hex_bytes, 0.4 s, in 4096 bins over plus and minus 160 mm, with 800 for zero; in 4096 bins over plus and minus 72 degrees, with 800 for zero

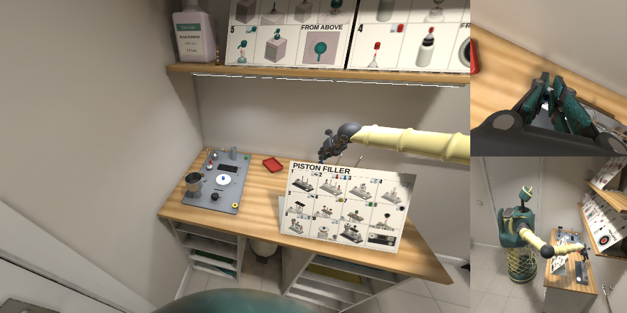R 482 517 691, 3 87 50, 100 0 -7, 10. Base. Camera 642, 0 61 79, 100 0 0

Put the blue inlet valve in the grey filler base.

80A7F0803800800800FFF800800800
